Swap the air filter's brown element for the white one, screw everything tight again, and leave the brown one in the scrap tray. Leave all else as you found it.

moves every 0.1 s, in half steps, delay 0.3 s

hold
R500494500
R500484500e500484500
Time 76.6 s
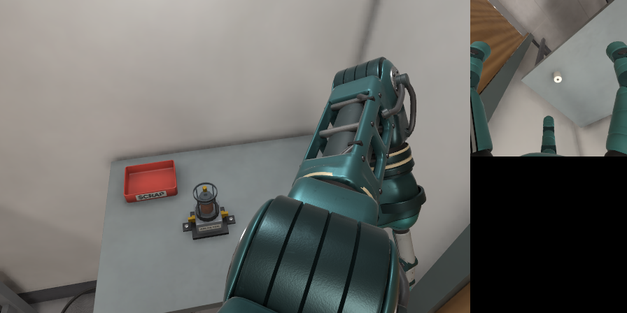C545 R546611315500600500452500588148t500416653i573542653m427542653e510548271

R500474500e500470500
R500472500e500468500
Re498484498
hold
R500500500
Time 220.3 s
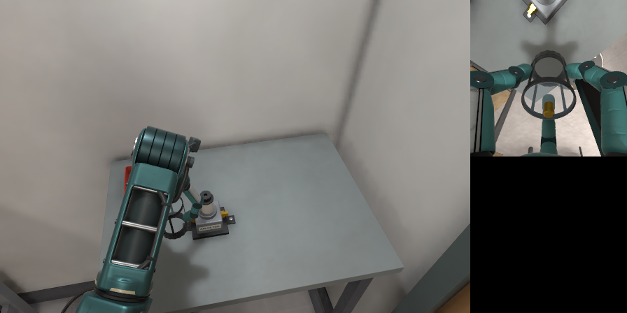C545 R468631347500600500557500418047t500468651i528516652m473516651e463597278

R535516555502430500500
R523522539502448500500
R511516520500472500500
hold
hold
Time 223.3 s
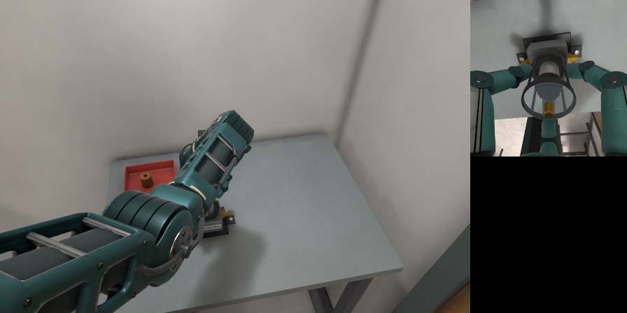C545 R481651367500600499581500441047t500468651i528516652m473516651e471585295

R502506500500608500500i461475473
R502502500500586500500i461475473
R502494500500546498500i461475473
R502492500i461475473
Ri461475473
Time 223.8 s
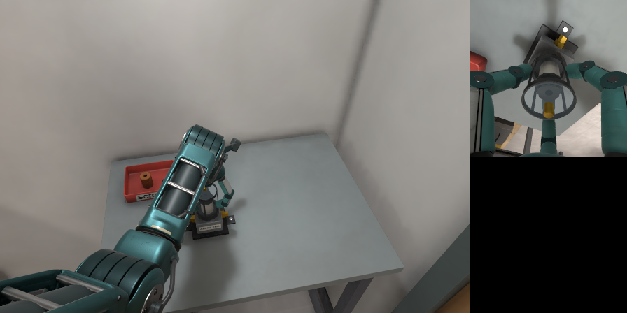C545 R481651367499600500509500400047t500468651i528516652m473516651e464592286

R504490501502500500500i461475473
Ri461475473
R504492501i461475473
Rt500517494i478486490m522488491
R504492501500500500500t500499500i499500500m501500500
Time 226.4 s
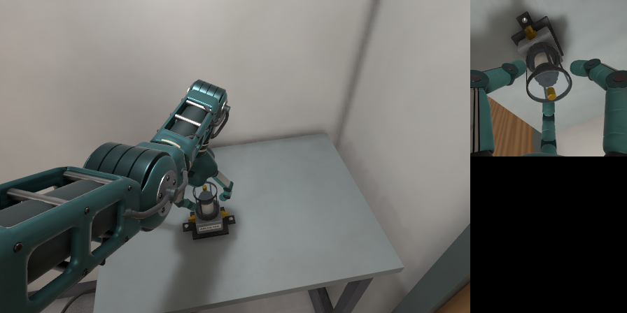C545 R481646367511598515554482582064t500459653i534520652m465520652e468569310

R502498502500382500500
R502500500500382498500
R500500500500380498500
R498500500500380498500
R500500500500380500500
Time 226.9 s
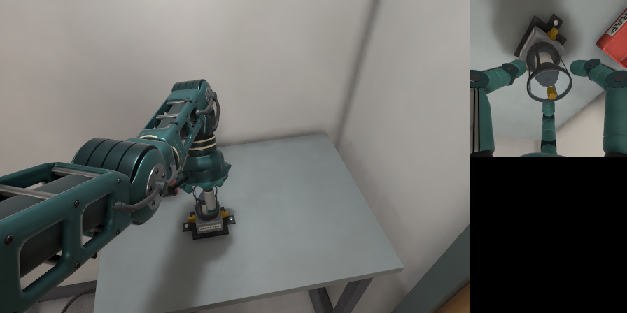C545 R481645367491598517455481587064t500459653i534520652m465520652e464572309

R500502502500382500500
R500500502500382500500
R500500502500382500500
R500500502502380500500
R498500500502382500500
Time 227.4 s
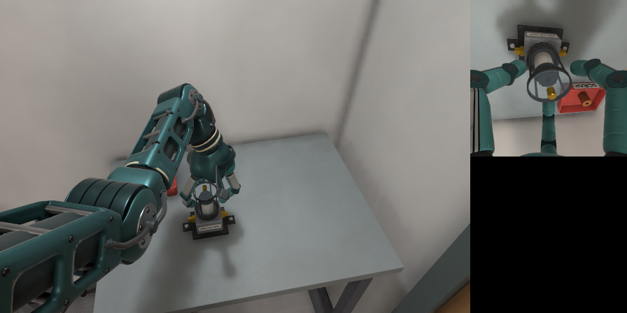C545 R481645367481598501402481503064t500459653i534520652m465520652e462581302

R498502500502382498500
R500500502502402498500
R502500500502446500500
R502500500500484500500
hold
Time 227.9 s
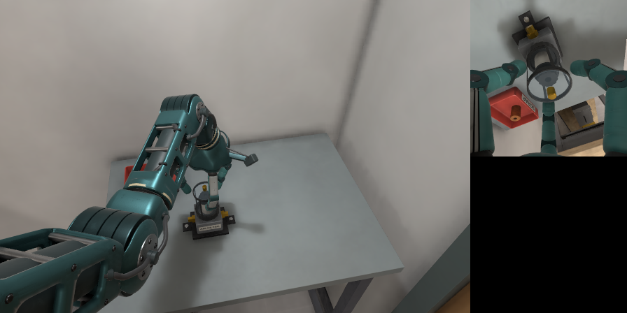C545 R480645367489598485442481421064t500459653i534520652m465520652e463585297

hold
Rt500506500i496498500m504498500
Rt500511500i491495500m509495500
R500500498500502500500t500511500i490494500m510494500
Rt500505499i494497499m505497499
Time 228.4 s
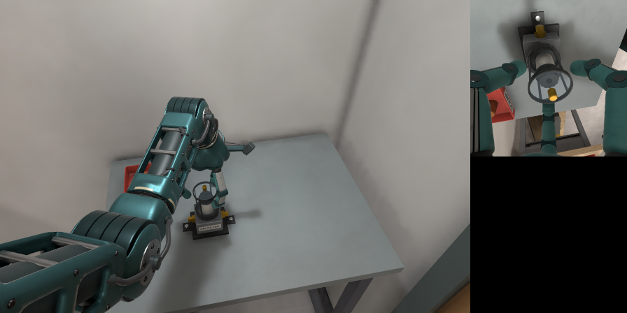C545 R481645367493598483462482409064t500459653i534520652m465520652e463585296

R498502498500502500500t500517493i479488490m520489491
R498502498500510500500t500529486i465480479m534480480
R500502498500548500500t500533482i460477473m539477474
R501500496500590502500t500533483i460477473
R501500496500614502500
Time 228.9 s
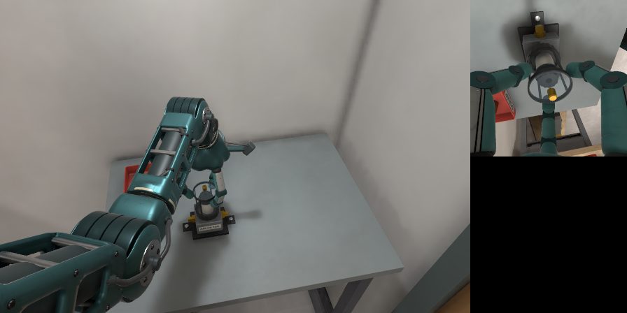C545 R481646367493598484460482410049t500468652i529517652m471517652e463586296

R499500496498620500500
R499500496498620500500m539477474
R497500495498620500500
R496500497500620500500
R496500497500618500500
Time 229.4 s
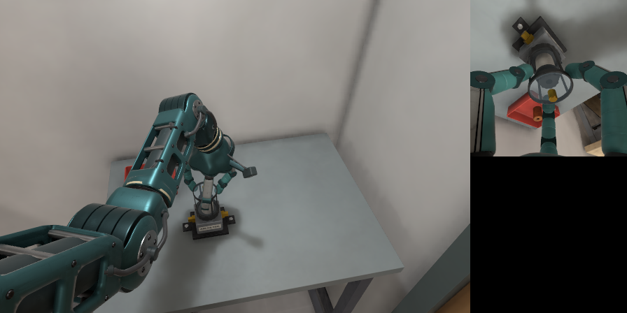C545 R481646367482598495406482470047t500469652i528516652m472516652e462582300

R496500499500620502500
R496500499500620502500
R496500501500620502500
R495500503500618502500
R495498503500618502500
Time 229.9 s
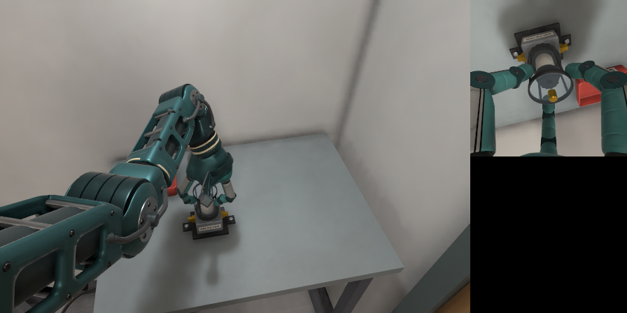C545 R481646366487598514429482568047t500469651i528516652m472516652e464574307

R495498503500618502500
R497500506502620502500
R497500506502620502500
R499500506502620500500
R499500506502620500500
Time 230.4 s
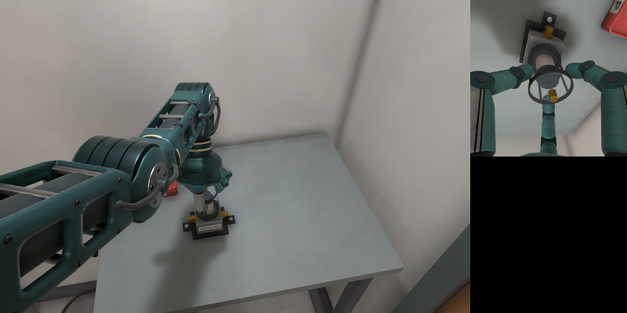C545 R480646366505598517524482596047t500469651i528516652m472516652e467568311

R501500506502620500500
R503500505502618500500
R503500505502618500500
R504500503502620500500
R504500503502620500500
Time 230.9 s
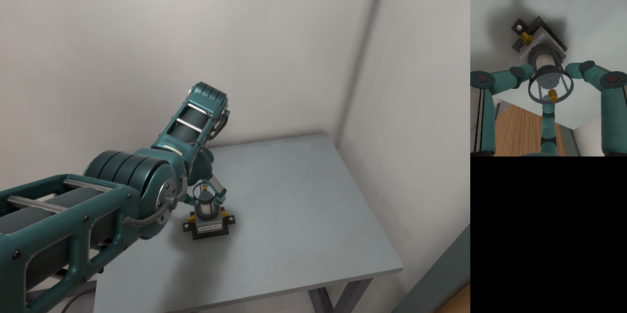C545 R480646367518598503595482526047t500470651i528516652m472516652e469574306

R506500501502620498500
R506500501502620498500
R504500499502620498500
R505500497500620498500
R505500497500612500500t500530485i459478473
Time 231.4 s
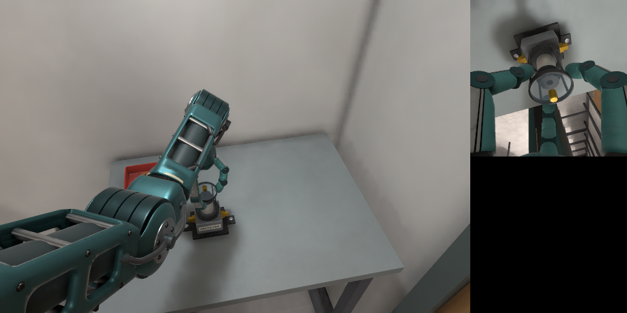C545 R480646367512598486569482430047t500470651i528516652m472516652e467583299

R503498496500572498500i459478473m540478473
R501498496500528498500
hold
Ri459478472m540478473
Rt500523490i467482482m532483482
